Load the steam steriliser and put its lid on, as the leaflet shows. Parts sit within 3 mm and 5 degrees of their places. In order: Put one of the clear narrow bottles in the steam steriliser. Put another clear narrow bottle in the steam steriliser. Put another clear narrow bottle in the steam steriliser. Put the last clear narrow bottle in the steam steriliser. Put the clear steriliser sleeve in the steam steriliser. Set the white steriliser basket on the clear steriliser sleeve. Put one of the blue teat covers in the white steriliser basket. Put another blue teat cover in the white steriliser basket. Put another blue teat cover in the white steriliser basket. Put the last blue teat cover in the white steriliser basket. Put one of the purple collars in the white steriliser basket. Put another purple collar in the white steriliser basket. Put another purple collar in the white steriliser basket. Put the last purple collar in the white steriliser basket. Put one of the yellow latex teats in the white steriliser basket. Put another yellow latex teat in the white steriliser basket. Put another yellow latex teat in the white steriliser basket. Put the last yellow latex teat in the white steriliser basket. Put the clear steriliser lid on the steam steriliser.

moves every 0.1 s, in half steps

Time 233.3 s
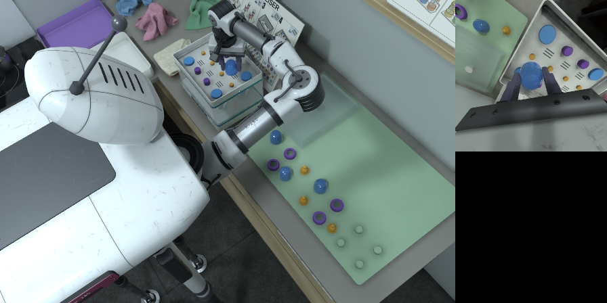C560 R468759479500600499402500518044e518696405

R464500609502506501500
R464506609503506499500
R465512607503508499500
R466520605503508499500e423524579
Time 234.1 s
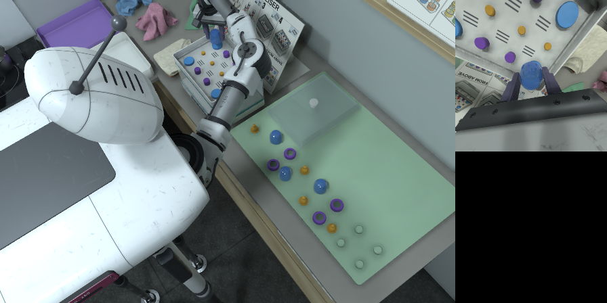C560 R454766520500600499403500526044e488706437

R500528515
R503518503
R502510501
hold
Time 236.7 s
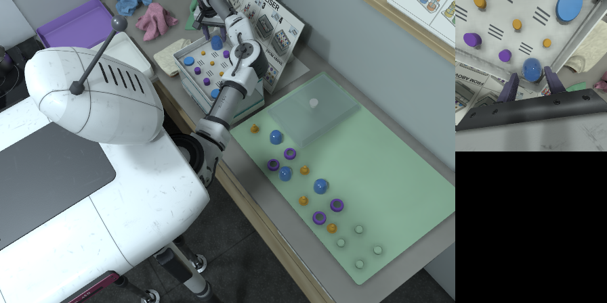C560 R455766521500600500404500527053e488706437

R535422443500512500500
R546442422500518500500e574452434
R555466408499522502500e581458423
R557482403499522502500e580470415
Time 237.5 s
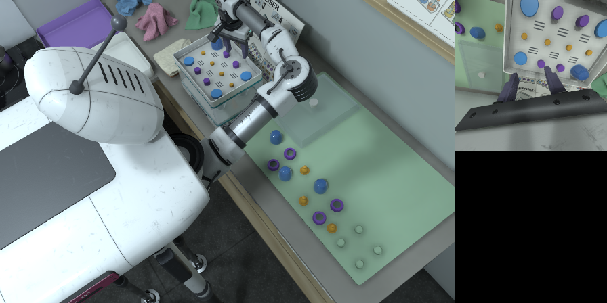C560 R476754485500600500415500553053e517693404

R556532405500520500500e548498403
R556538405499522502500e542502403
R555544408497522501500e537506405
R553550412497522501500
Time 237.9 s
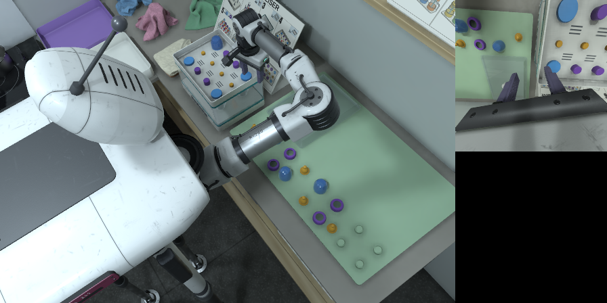C560 R488762465500600500424500565053e526693383

R551560416500522500500
R547568420500522500500e522524418
R542576427498520499500e516526430
R538584436498520499500e513530442
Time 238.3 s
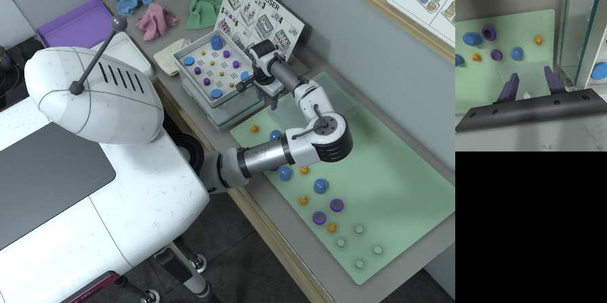C560 R498776448500600500436500577053e531698366

R529590450500516500500e511536457
R523588464500510500500e509540475
R512576479e507538494
R506558492500502500500e505530504
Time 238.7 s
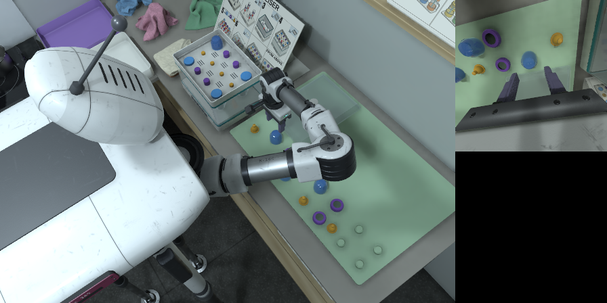C560 R503794439500600500442500582053e533706360

R501536498e503516503
R500518500
R500506500
hold
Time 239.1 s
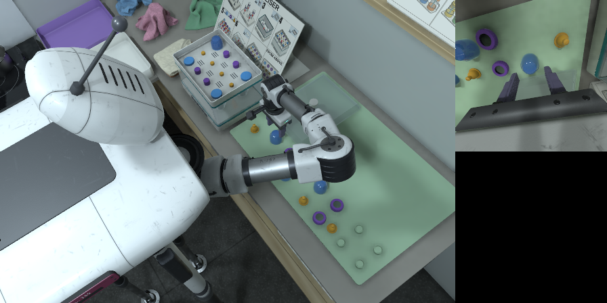C560 R503799439500600500443500582053e534709360

hold
R499522497
R499544493
R500552496
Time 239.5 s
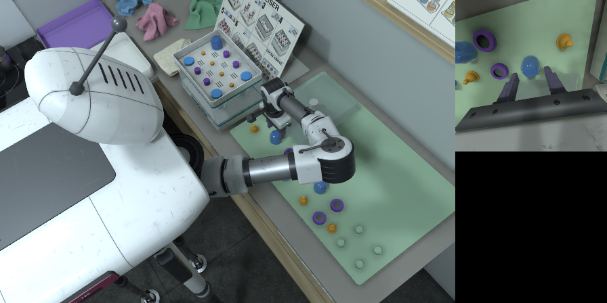C560 R503804438500600500443500582053e534712361

R500548500
R500534500e502518505
R501518498e500506504
Re500500500
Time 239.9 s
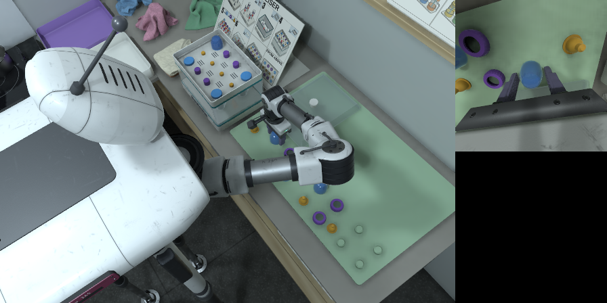C560 R503811438500600500443500582053e534716362

R500502500
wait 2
R500500500500500500460
R500500500500500500460
R500500500500500500460
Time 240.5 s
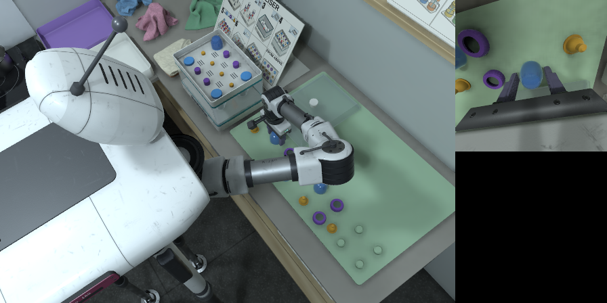C560 R503812438500600500443500582053e534716362

hold
R500500500500500500490
R500500500500500500490
R500500500500500500490
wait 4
R500476500
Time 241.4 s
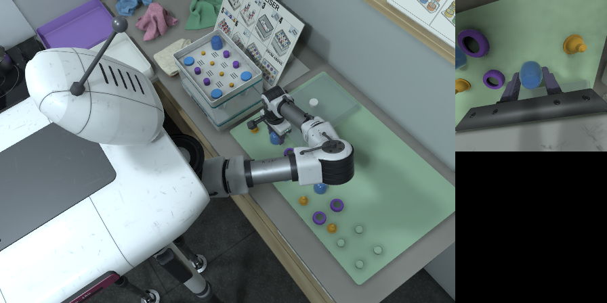C560 R503811438500600500443500582044e534716362

R499450502500502500500
R493422506500506500500e495454496
R486404511500512500500e493440497
R478394521500518500500e490440508
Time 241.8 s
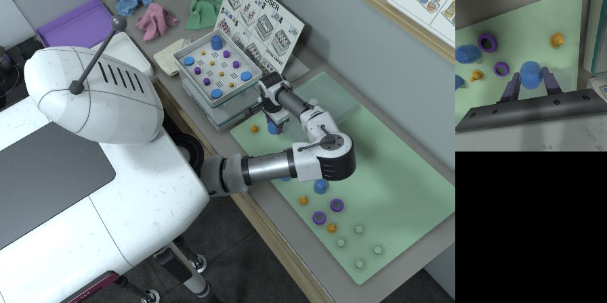C560 R502796440501600500447500585044e533707361

R467398529499522502500e488448521
R454404538499522502500e487450538
R445412548499522502500e485458552
R438424555500522500500
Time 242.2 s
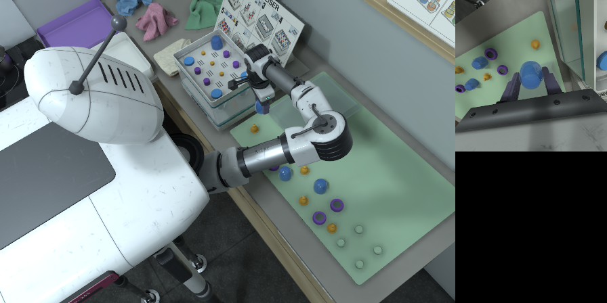C560 R491773449500600500463500593044e531696368

R433434562500524500500e487498577
R426446567500524500500
R422456570501522503500
R420466571502522501500
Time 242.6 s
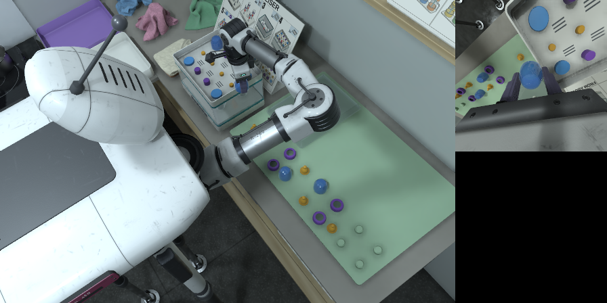C560 R475762463500600500479500598044e526695386

R417474572500522500500e457498599
R415482576500522500500e454514602
R415488576502524501500
R415496576502524501500
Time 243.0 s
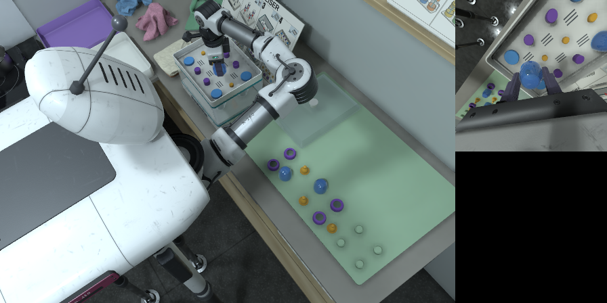C560 R457759479500600499497501600044e516696407

R415500576502522501500
R415508576502522501500e428504582
R418514575502522501500e424506575
R422520570502518501500e422512570
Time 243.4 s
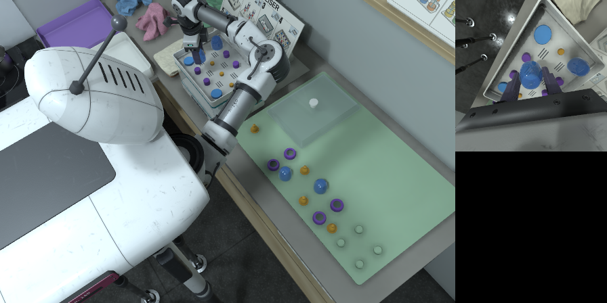C560 R439761495500600499513501599044e501697425

R429526565502512501500
R444532551503506499500
R462536535
R483530519
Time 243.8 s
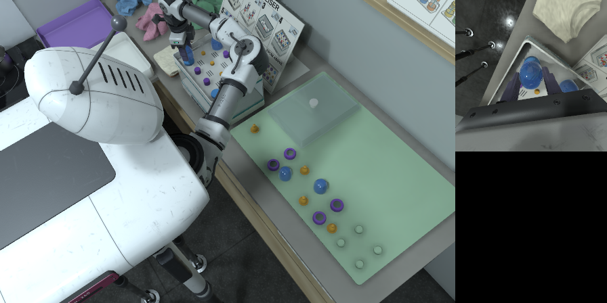C560 R428768505500600500517500598044e488702436

R495520506
R502512501500500500500
hold
hold
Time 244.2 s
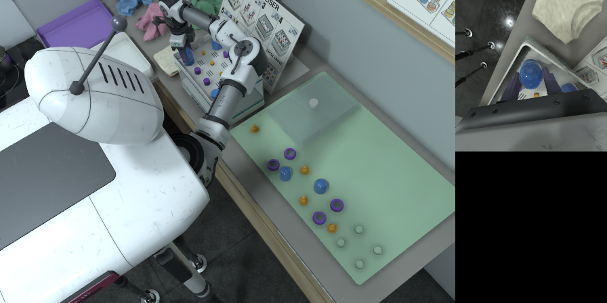C560 R428770505500600500517500598044e487704437

hold
R500514500
R502528501
R503530499
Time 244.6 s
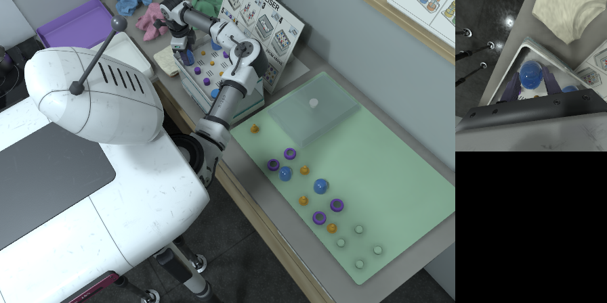C560 R429774505500600500517500599044e487706437

R503520499
R500510500
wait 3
R500502500500500500514
R500502500500500500509
hold
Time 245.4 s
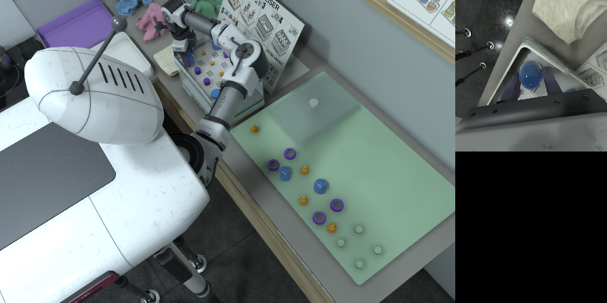C560 R429775505500600500517500598044e487707437

hold
hold
hold
hold
hold
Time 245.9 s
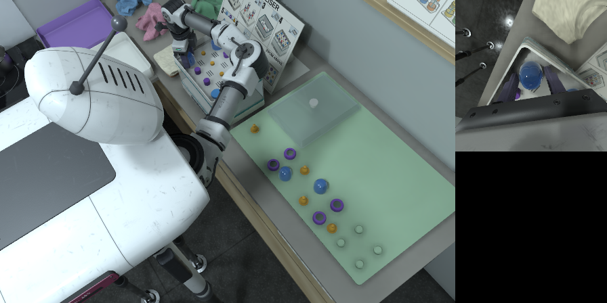C560 R429776505500600500517500598053e488707437

R500476500e500480496
R501450498e499466493
R507424490e507458485
R517414477e520456474
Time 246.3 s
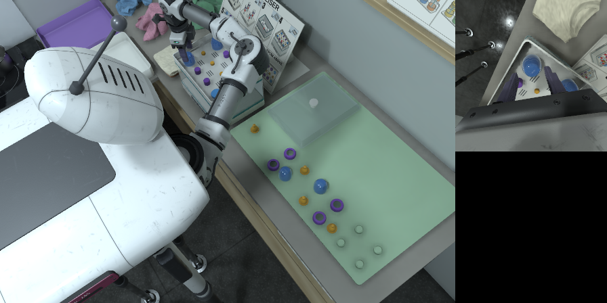C560 R430764504500600500517500599053e488701436

R540432450e548460456
R560464426e574470439
R568490412e584480426
R570504409e583486419
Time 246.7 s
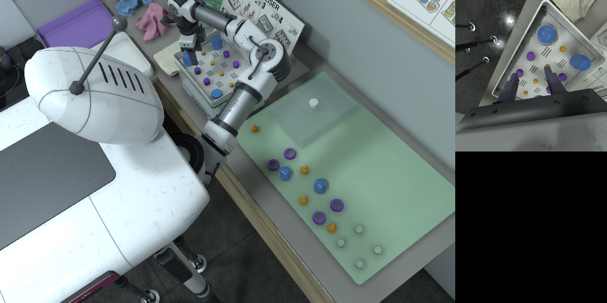C560 R442757488500600501517499599053e501694424

R570514409e577494416
R571518411e572498414
R572522410e565500409
R570526409e561504405
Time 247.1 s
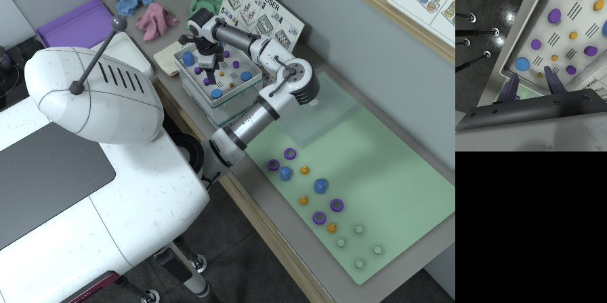C560 R457761468500600501517499599053e517693405

R569528411e555510402
R568530412e547510401
R568532412e541512395
R568532412e533514392
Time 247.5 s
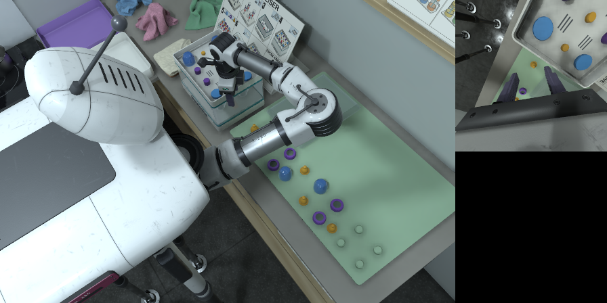C560 R472767450500600500517500599053e527695383

R568534412e527516387
R567536414
R567538414
R567540416
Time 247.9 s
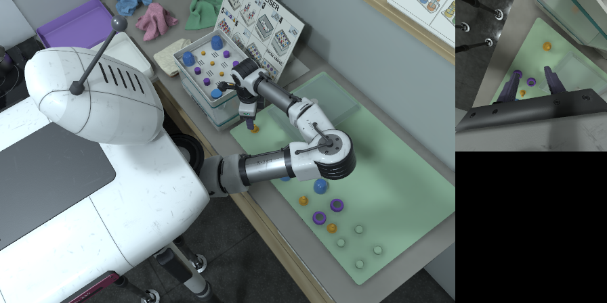C560 R484774433500600500517500599053e532700358

R567542416e492518387
R567544416498500499500e483514387
R564548417e477516391
R560552420e472522397
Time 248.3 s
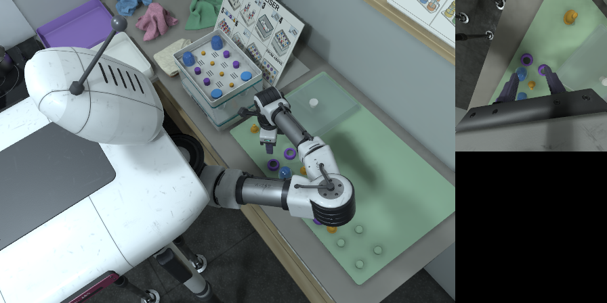C560 R500785413499600500517500599053e529704333

R557554427e471522410
R549556436e472522430
R532552458
R519544478
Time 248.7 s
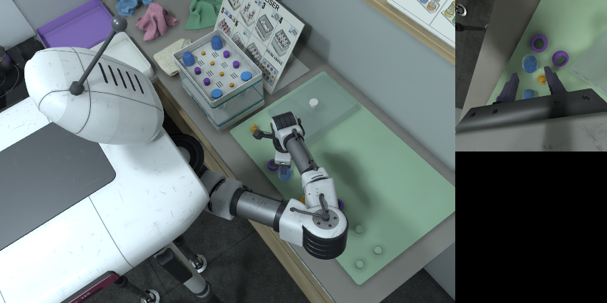C560 R508796402499600500517500599053e523709317

R509530491
R503516497
hold
hold
hold
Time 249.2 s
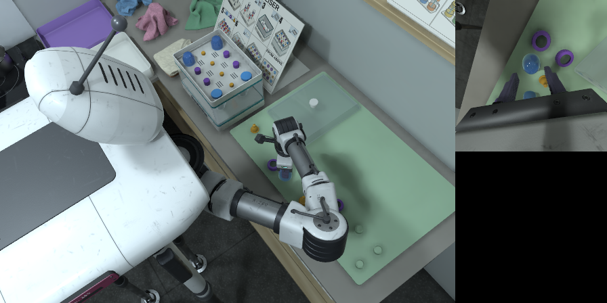C560 R509799401500600500517500598053e523712317

R497522501
R495544502
R496554500
R498548499e507524514
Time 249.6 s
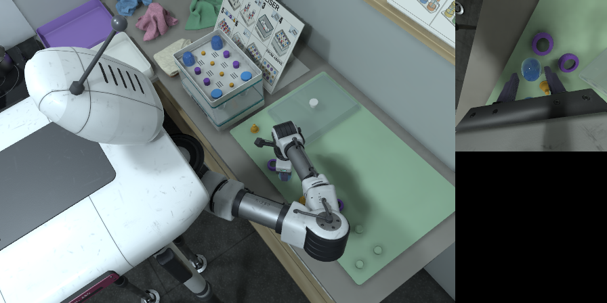C560 R508807402500600500517500599053e525717318

R500532500e505514509
R500516500
R500506500
hold
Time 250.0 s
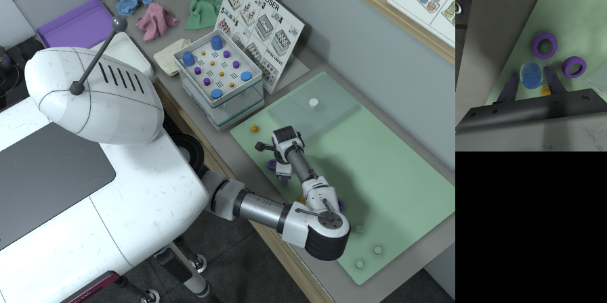C560 R508811402500600500517500598053e525719319

hold
R500500500500500500460
R500500500500500500460
R500500500500500500460
hold
R500500500500500500460
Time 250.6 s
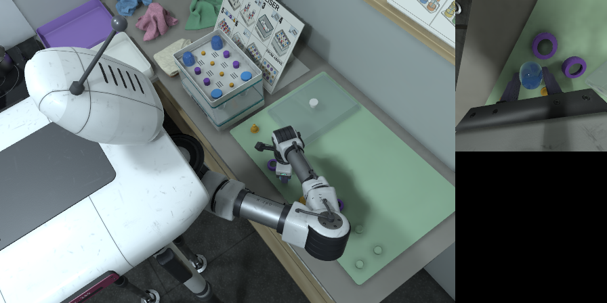C560 R508811402500600500517500598044e525719319

R500500500500500500490
R500500500500500500490
R500500500500500500490
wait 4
R498478504
R497454512
R489434534
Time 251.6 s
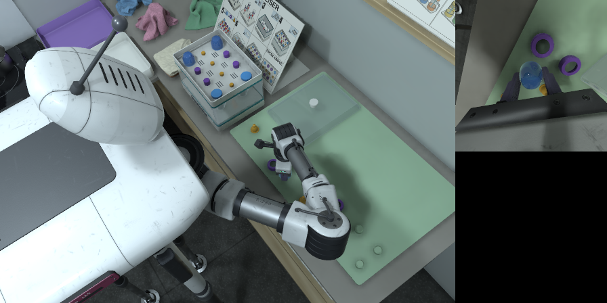C560 R508807403500600500517500598044e525717319

R481424557e520466553
R475422574e526464573
R472426582e526470584
R470432585e522474591
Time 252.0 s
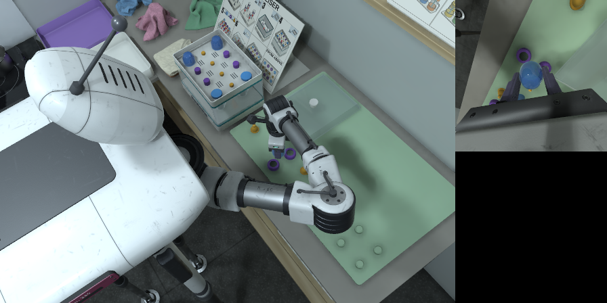C560 R503790417500600500517500598044e530710334

R469436589e518476596
R468438591e513476598
R468440591e506476599
R467444593e499476598
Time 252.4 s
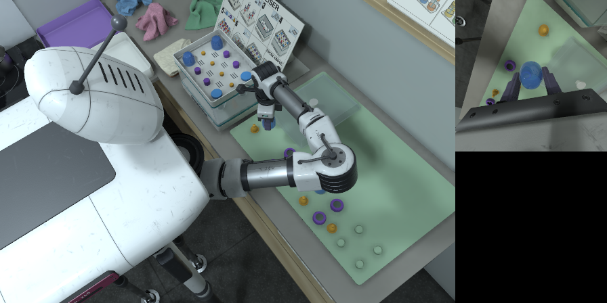C560 R497777436500600499517501598044e533704355

R468448595e494480600
R467452597e487482602
R466456599e481482601
R465460601e474484600
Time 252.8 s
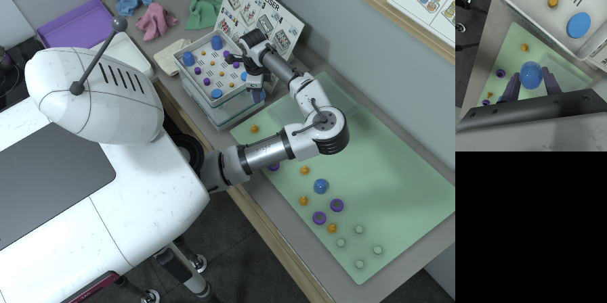C560 R490767457500600499517501598044e530700377

R465466601e471492599
R466482599e466498594
R468500591
R477522566
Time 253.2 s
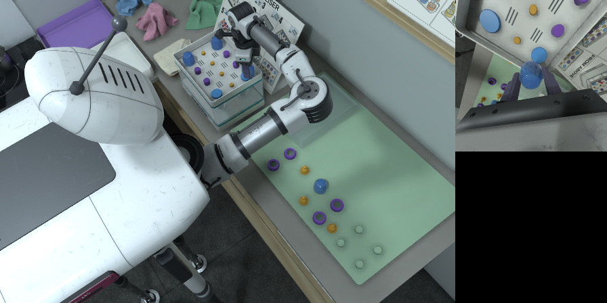C560 R482762478500600499517501598044e523700398

R488540536
R498538514
R500524504
R500512500
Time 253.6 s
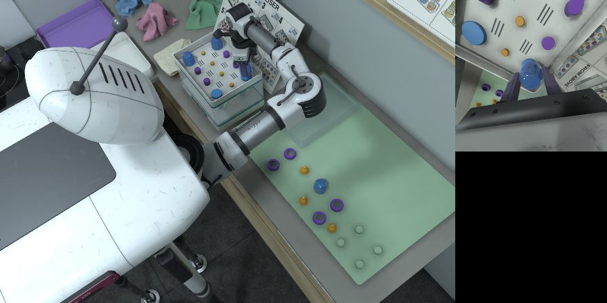C560 R481769483500600499517501598044e522704403

hold
hold
hold
R499514497502500501500
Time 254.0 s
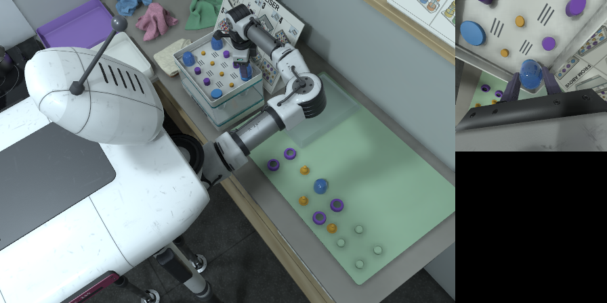C560 R481770482500600500517500599044e522704403

R498526495
R498528495e503506497
R499522497
R500512500
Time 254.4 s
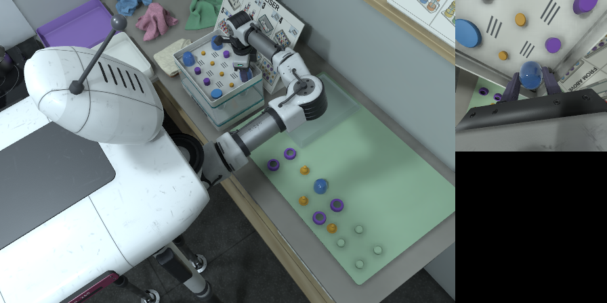C560 R480775482500600500517500598044e522706402

R500506500
hold
hold
R500502500500500500514
R500502500500500500509
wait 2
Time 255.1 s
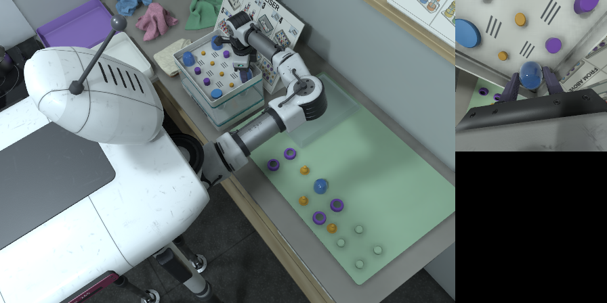C560 R480775482500600500517500598053e522706402

hold
hold
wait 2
R500478500
R501452498
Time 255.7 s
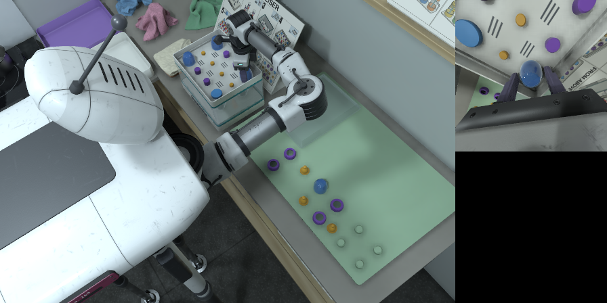C560 R480772482500600500517500598053e522706402

R508428486
R518420469e508458462
R536444440e522466433
R551476416e531480407
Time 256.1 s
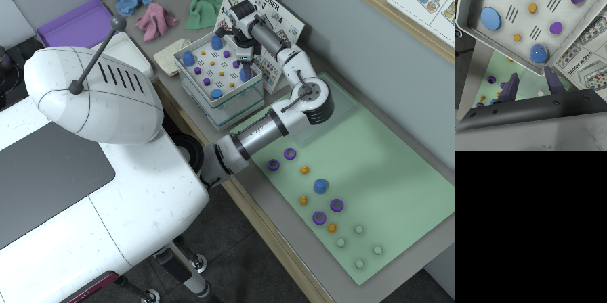C560 R486759472500600501517499598053e525698394

R559500404e534498395
R560510402e530504391
R560516402e523510392
R560522402e515510388
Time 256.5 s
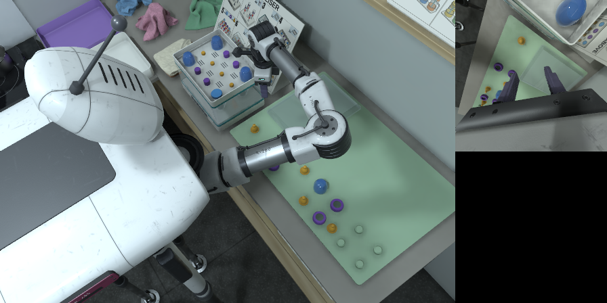C560 R498761452500600501517499599053e531699370

R559526404498500499500
R559528404
R558530406
R558532406e486520395
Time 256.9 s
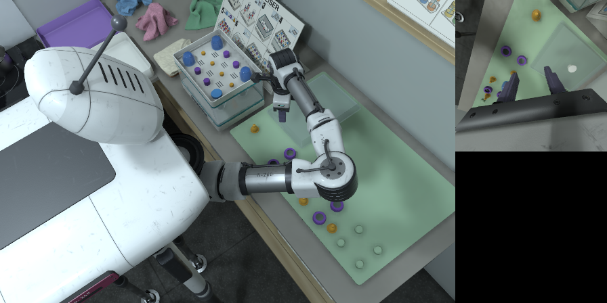C560 R511767431500600501517499599053e532703346

R558536406e478516398
R555538407e473518400
R555542408e469524405
R555546408498500499500e465528412
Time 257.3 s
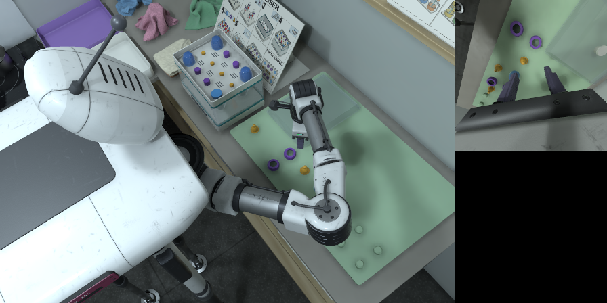C560 R523776411500600501517499599053e526707323

R553552412e463526422
R551556416e461524430
R547562425
R538568436
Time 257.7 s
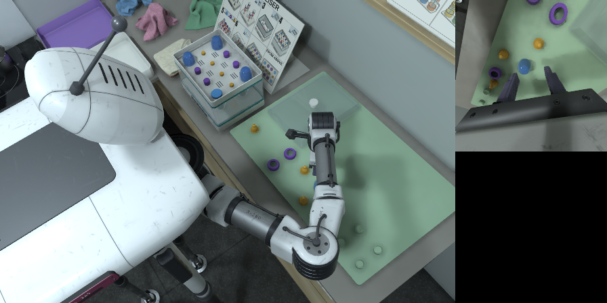C560 R533789394500600501517500599053e518714308

R526566457
R515556476
R506536492498500499500
R501520498
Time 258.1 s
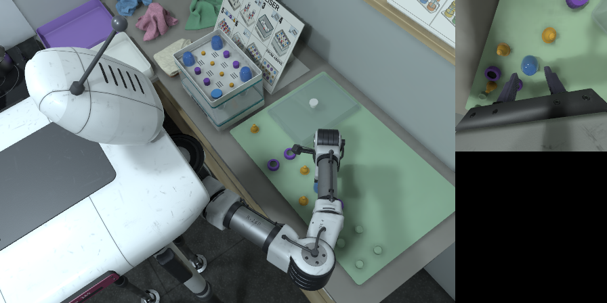C560 R536799390500600500517500599053e516720304

hold
hold
hold
R502522496e501506498
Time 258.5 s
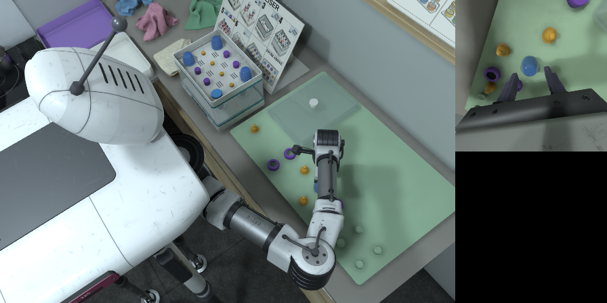C560 R536799390500600500517500599053e516721304

R501542492e501516498
R501552494
R501550498
R500534500
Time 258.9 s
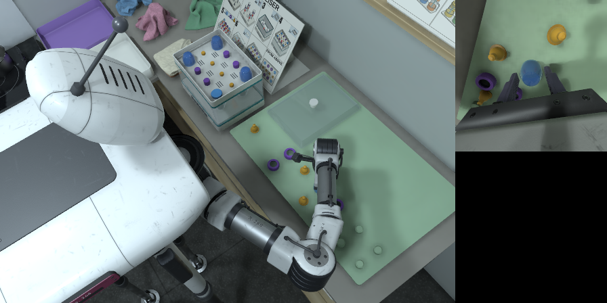C560 R536810389500600500517500599053e516726304

R500518500
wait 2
R500500500
hold
R500500500500500500460
R500500500500500500460
R500500500500500500460
